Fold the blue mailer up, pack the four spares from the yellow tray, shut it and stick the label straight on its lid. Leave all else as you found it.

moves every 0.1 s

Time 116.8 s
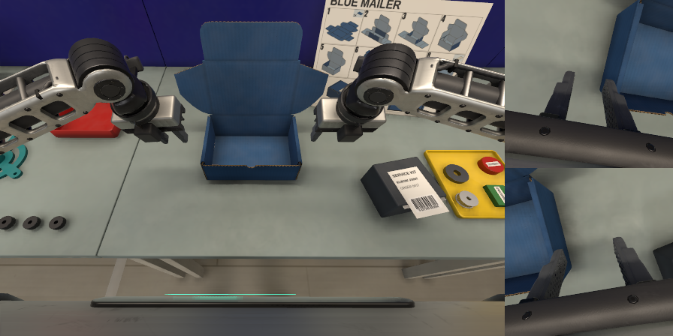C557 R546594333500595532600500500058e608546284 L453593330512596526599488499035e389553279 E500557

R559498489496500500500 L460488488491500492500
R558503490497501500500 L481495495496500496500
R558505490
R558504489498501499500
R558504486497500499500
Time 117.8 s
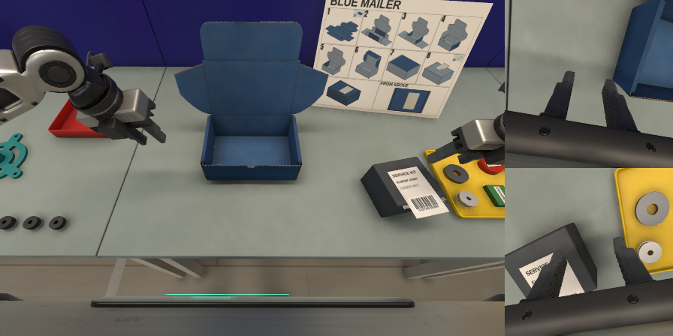C557 R611598319500597523600500498058e630527241 L446591328517596521599483499035e382548270 E500557

R557504487498501500500
R557503486498501499500
R558504486497500499500
R558505487
R553512489498500500500
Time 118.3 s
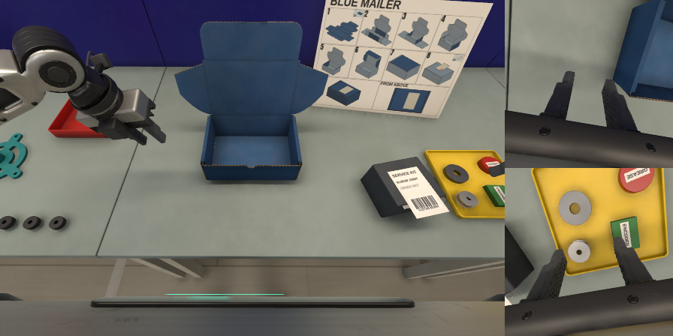C557 R642601312500598519600500498058e630522235 L446591328517596521599483499035e382548270 E500557

R546522490498501500500
R531527493
R514526498
R502519500
R499508500
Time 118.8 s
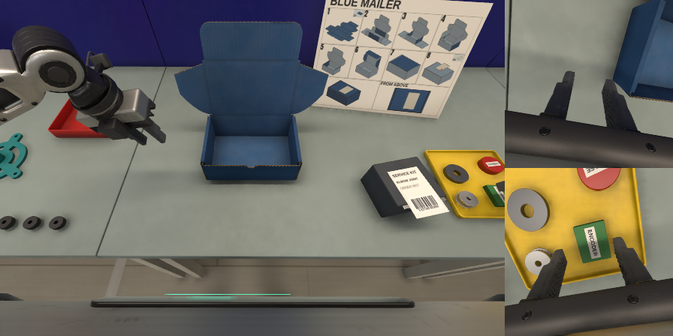C557 R653613310500598518600500497058e630527240 L446591328517596521599483499035e382548270 E500557

hold
hold
R500500500
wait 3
R502508500500499500500
R503517501
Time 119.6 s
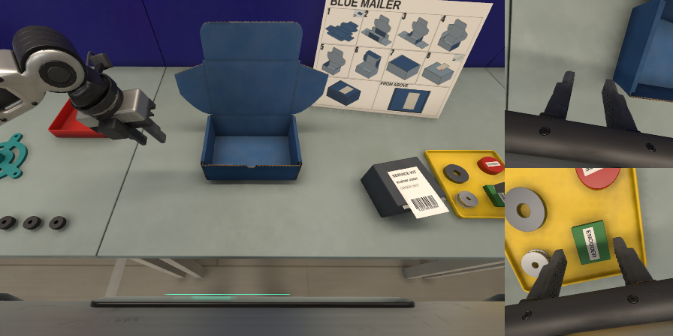C557 R654615310500598517600500498058e630527240 L446591328517596521599483499035e382548270 E500557

R502520501499499500500
R501517501
R500512499
R501507499
R500503500
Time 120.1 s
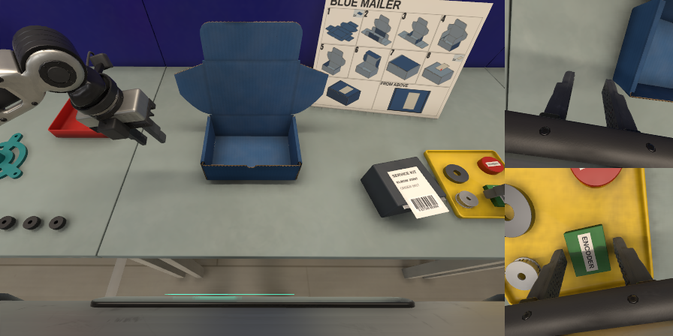C557 R655622310500599517600500498058e629531244 L446591328517596521599483499035e382548270 E500557

R500501500
hold
R500500500
R500500500500500500460
R500500500500500500460
R500500500500500500460
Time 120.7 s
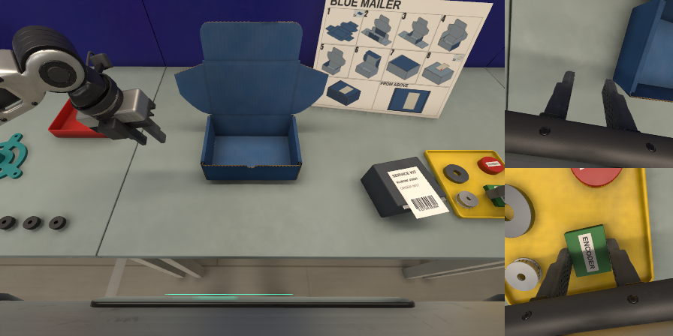C557 R654622310500599517600500498043e629531244 L446591328517596521599483499035e382548270 E500557

R500500500500500500490
R500500500500500500490
R500500500500500500490
R500496501
R498476502
R493456505
R478460511
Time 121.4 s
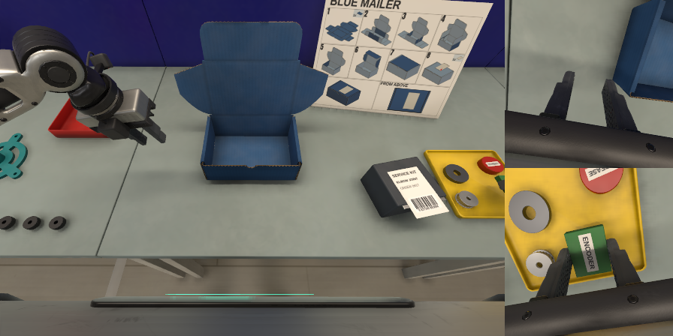C557 R652610312501599517600500498043e630528241 L446591328517596521599483499035e382548270 E500557

R461475518500499500500
R452485523
R449488525
R448489526
R449489527
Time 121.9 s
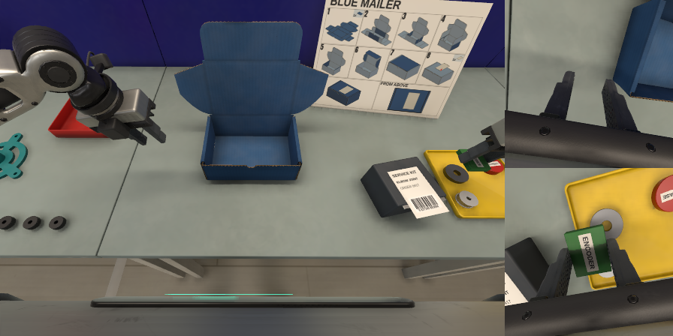C557 R625602324501599517600499499043e629529244 L446591328517596521599483499035e382548270 E500557

R449489528
R448489528500499500500
R447490528
R448490528e487512536
R449490525
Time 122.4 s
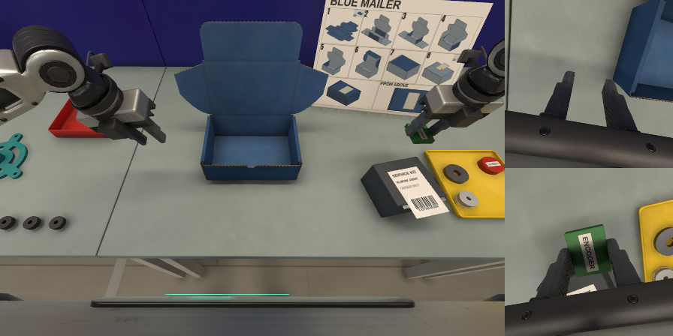C557 R596595340501599517600499500043e624537262 L446591328517596521599483499035e382548270 E500557

R449491520
R447494508
R445497496
R445499488
R445500485500499501500e485506519
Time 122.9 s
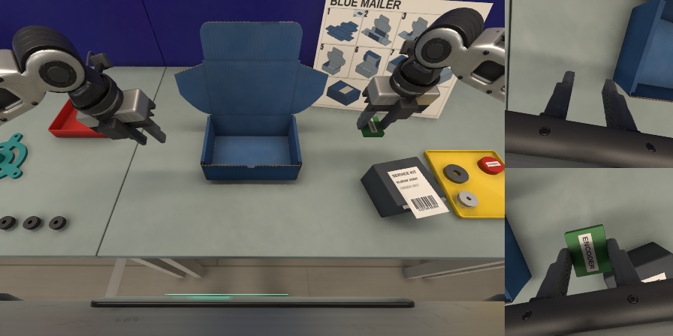C557 R566593340501599517600499500043e616543276 L446591328517596521599483499035e382548270 E500557

R444501484e482507521
R444502486e476510525
R443502489e471510528
R444500493
R443501496
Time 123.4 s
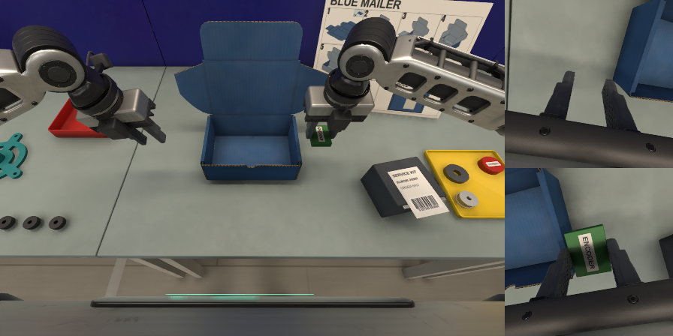C557 R535594334500599517600500500043e601547290 L446591328517596521599483499035e382548270 E500557

R442503498
R441503499
R441502500
R442503500
R444506499
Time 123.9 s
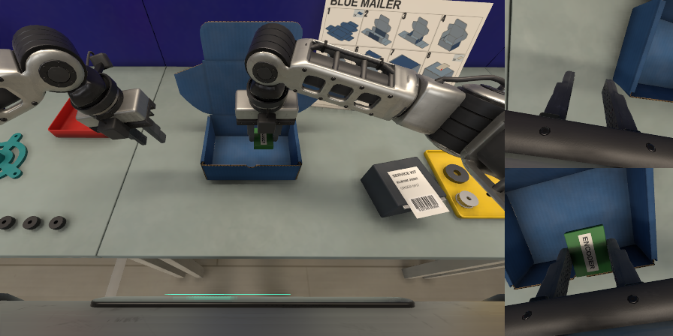C557 R503596333500599516600499500043e574552303 L446591328517596521599483499035e382548270 E500557

R451519499e456504507
R462534498
R477541499
R488542499
R496536500
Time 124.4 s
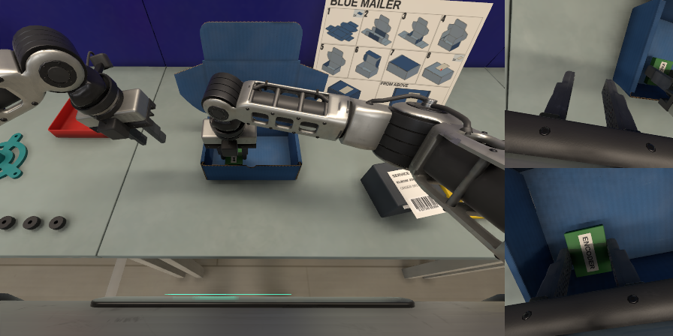C557 R487615333500599517600500500043e557558303 L446591328517596521599483499035e382548270 E500557

R500529500
R501520501
R500512501
hold
hold
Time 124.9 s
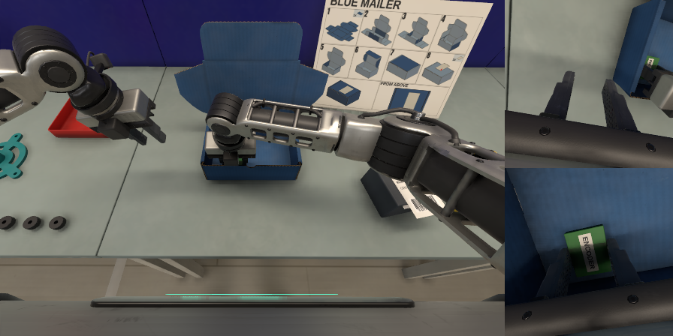C557 R487622333500599517600500501043e556562301 L446591328517596521599483499035e382548270 E500557

hold
R501500500500500500526
hold
hold
hold
R500488500
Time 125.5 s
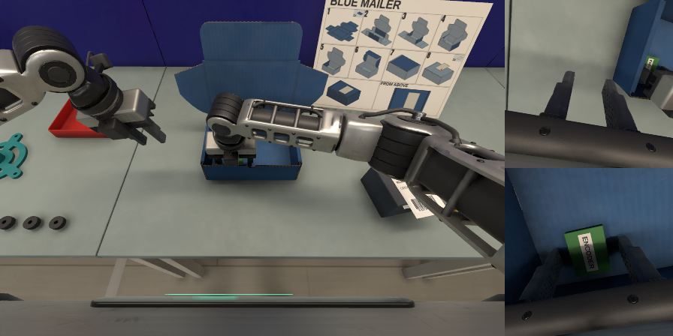C557 R488622333500599517600500501069e556562301 L446591328517596521599483499035e382548270 E500557

R500465499
R506449499e509478511
R516447500e516475511
R531458500
R547476499
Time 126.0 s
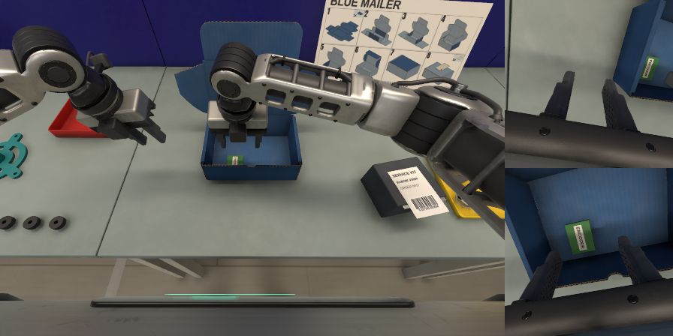C557 R495599333500598517600500501069e565553305 L446591328517596521599483499035e382548270 E500557

R557489499
R559495500
R559497500
R560497501
R559497503e546488475
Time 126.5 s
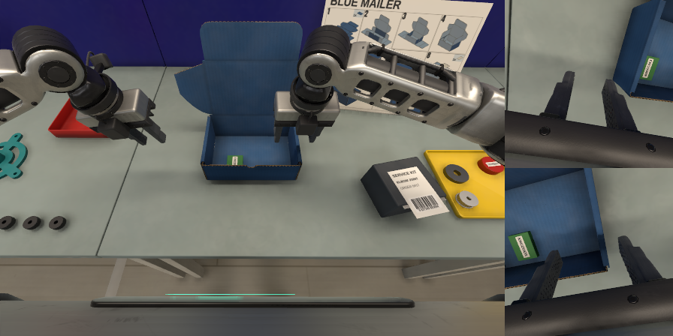C557 R527595333500598517600500501069e593551295 L446591328517596521598483499035e382548270 E500557

R559497504500501499500
R558498506
R558499509501500500500
R558499513502500500500
R556499514
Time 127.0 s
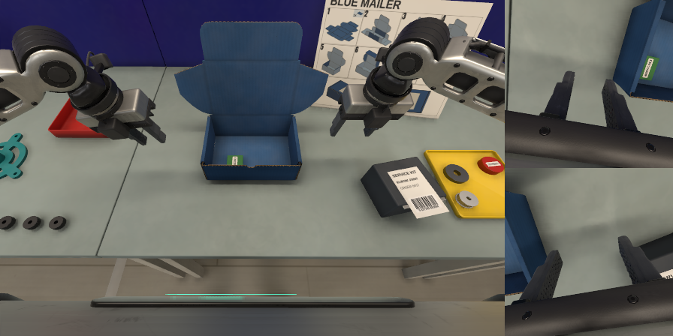C557 R559594337500598519600500500069e613544279 L446591328517596521599483499035e381548270 E500557

R556499515502500499500
R556500516502499499500
R556501511502495500500
R555504500502489500500
R553506491501483500500
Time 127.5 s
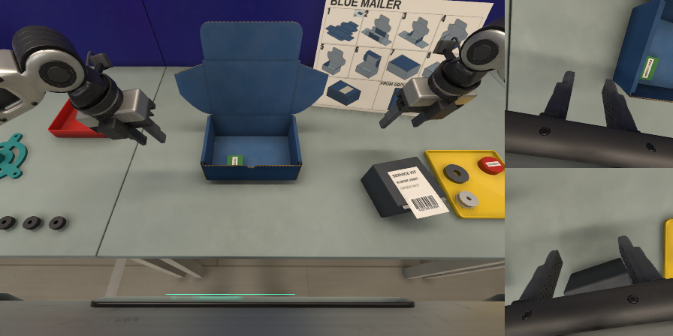C557 R587594343499598522600500506069e622539265 L446591328517596521599483499035e382548270 E500557

R550507484500480500500
R548507482500478500500
R546507481500477500500
R546507481500477499500
R548506481501477499500
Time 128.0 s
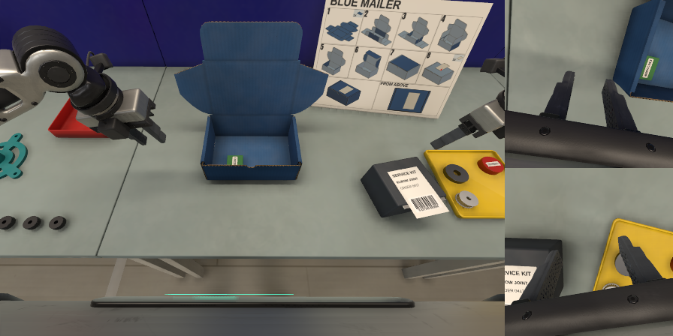C557 R617598333489598519588500548069e628534252 L446591328517596521599483499035e382548270 E500557

R546512481500479500500
R541523482500481500500
R530529488500486500500
R514528495
R503520499
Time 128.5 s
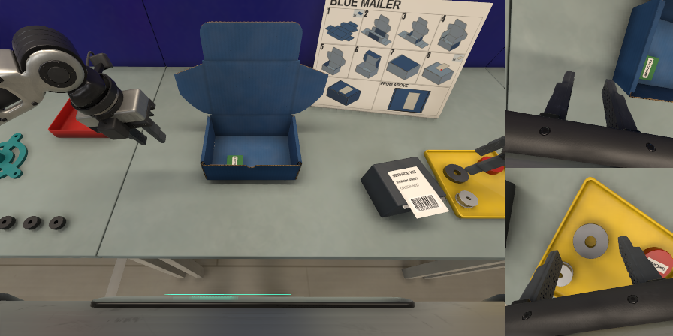C557 R635610326484597516571500571069e628535250 L445591328517596521599483499035e381548270 E500557

R500509500500500499500
hold
hold
hold
R500509500e499499502
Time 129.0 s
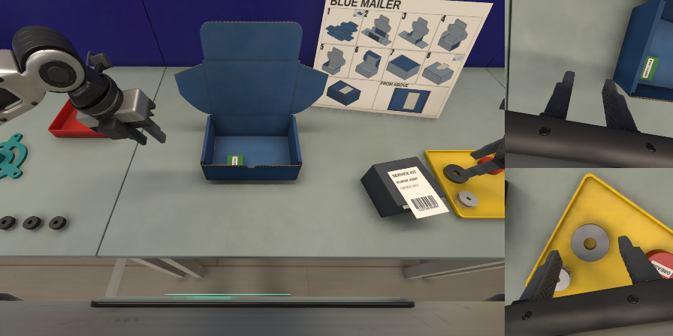C557 R636612326484597516571500571069e628536251 L446591328517596521599483499035e382548270 E500557

R501518500
R500519501
R500517500
R500512500
R500508499
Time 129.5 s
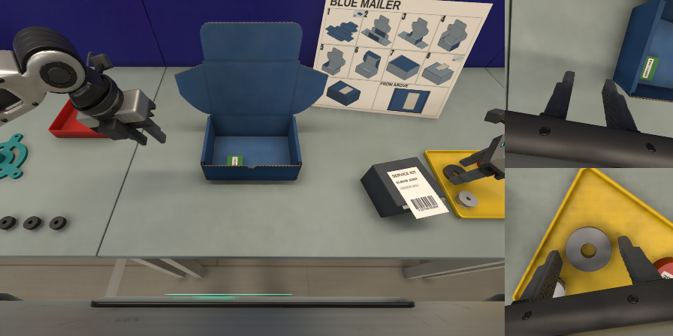C557 R636621326484597516571500571069e626539254 L446591328517596521599483499035e382548270 E500557

hold
R500501500
hold
hold
R500500500500500500460
R500500500500500500460
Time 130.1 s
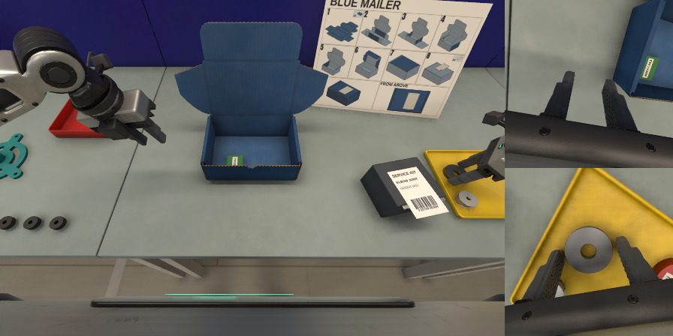C557 R636622326484598516571500571055e626540254 L446591328517596521599483499035e382548270 E500557

R500500500500500500460
R500500500500500500490
R500500500500500500490
R501500500500500500490
R499486500
R497462501500502500500
R485452506500507500500
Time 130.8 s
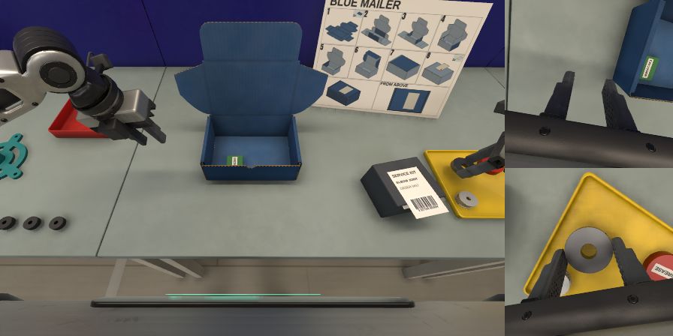C557 R635612326485598516573499569055e627536251 L445591328517596521599483499035e381548270 E500557

R466461514500515500500
R454475520500521500500
R450483521500523500500
R449485520500523501500
R448486520500523501500
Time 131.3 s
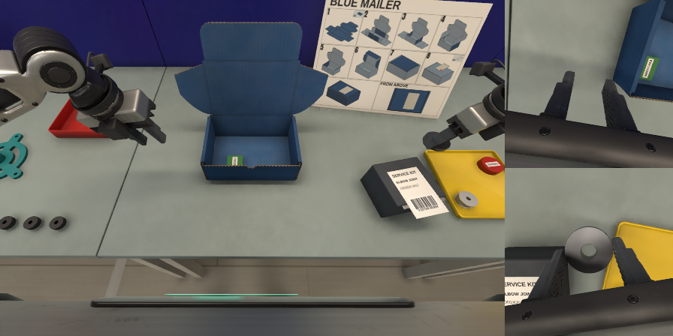C557 R609600337493598521594499535055e627535254 L446591328517596521599483499035e382548270 E500557

R447487520500523500500e491507527
R447486521500523500500
R447488515500520501500
R445493503500514501500
R443496493501508500500
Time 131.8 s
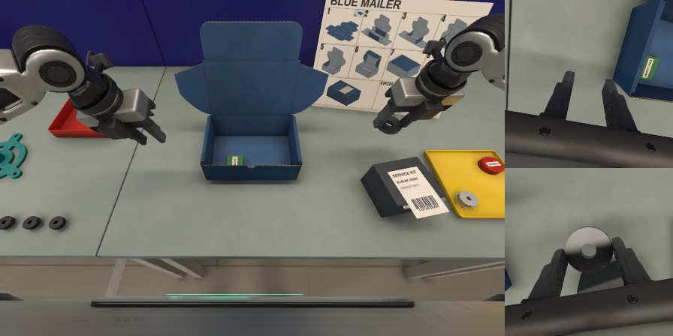C557 R578594343500598522600499502055e620540270 L446591328517596521599483499035e382548270 E500557

R441497487
R440498484
R441499483499500501500
R441500487e474509529
R441500495e467508533
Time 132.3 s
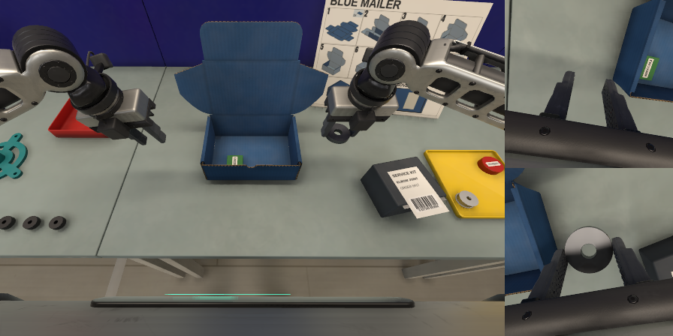C557 R546593335500598522600500500055e609546284 L446591328517596521599483499035e382548270 E500557

R440501502
R440502506
R440502509
R441501510
R441502510
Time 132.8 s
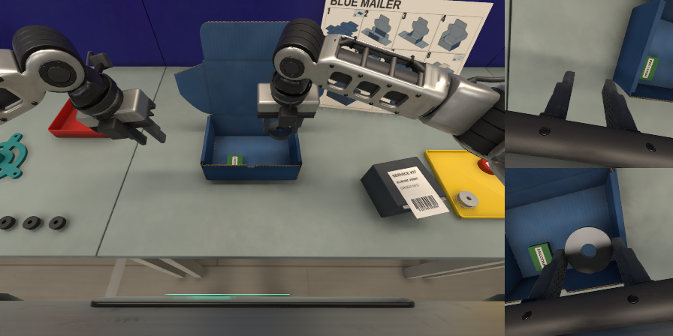C557 R513595339501598521600499500055e582550301 L446591328517596521599483499035e382548270 E500557

R441503510e445498517
R446511513e448499511
R455525518e452506504 L500500500
R468537519e462511499
R483542515e476513495
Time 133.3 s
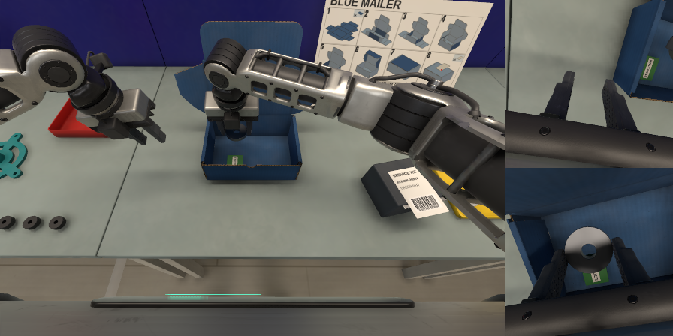C557 R488607347501598521600499500055e555552305 L446591328517596521599483499035e382547270 E500557

R494539510e487514494
R499533505e493513494
R502526502e497510495
R502517500
R501509499
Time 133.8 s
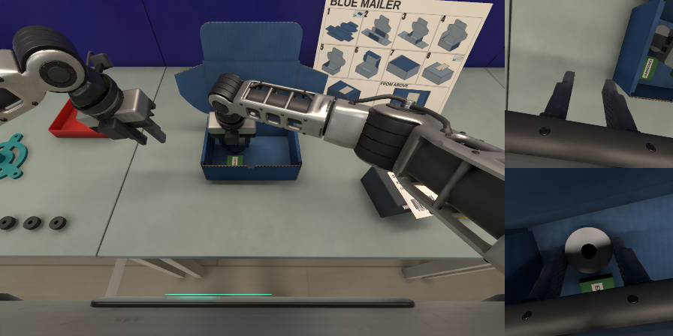C557 R487622349500598522600500500055e550559302 L446591328517596521599483499035e382548270 E500557

hold
hold
hold
R501500501500500500515
R501500501500500500512
hold
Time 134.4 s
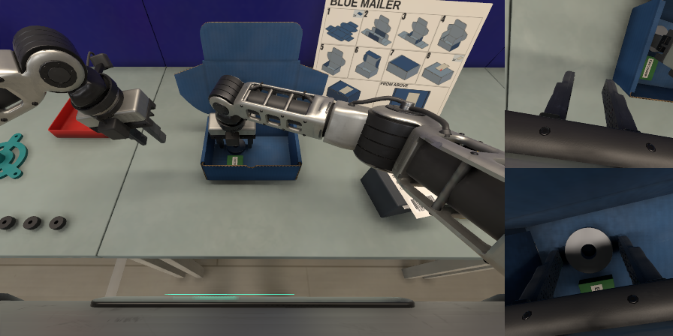C557 R488622349500598522600500500067e550559302 L446591328517596521599483499035e382548270 E500557

hold
R500486498
R501462495
R506448491
R515448485
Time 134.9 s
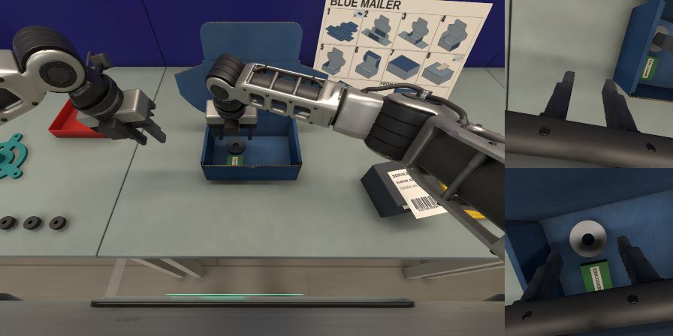C557 R488611348500597522600500500067e554555305 L446591328517596521599483499035e382548270 E500557

R528460482e535486504
R544477483e547491498
R555490486
R560497488
R561500489
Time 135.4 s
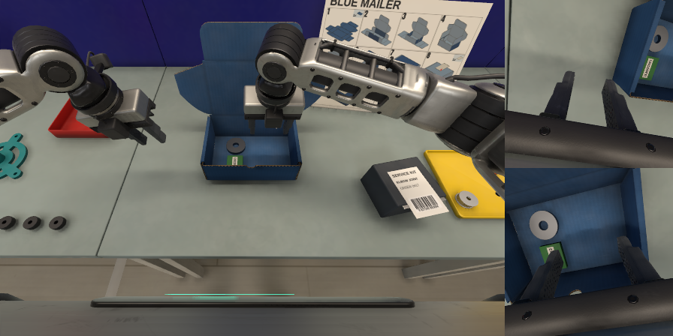C557 R513596339500597523600500500067e580551301 L446591328517596521599483499035e382548270 E500557

R560499491
R559498492
R559498492500501499500e547489469
R559500493500504499500e543487467
R560502495499508500500
